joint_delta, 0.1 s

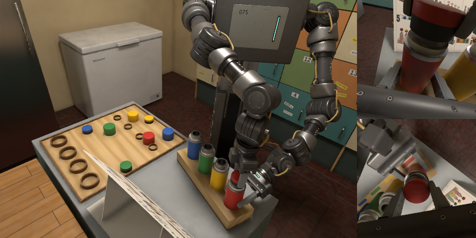R joints 87 -7 -116 44 -70 16 -133, 628 -56 955, 0 0 -100, 99 12 0, 50. L joints 36 9 -58 60 -17 1 31, 627 -55 854, 51 -77 -37, -83 -55 0, 60. Torso joints 854. Base. Camera 1185 -211 1550, -82 -7 -57, -11 99 3

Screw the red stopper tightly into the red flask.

R476496564454458451758490 L500500500500500499500490 B500500500
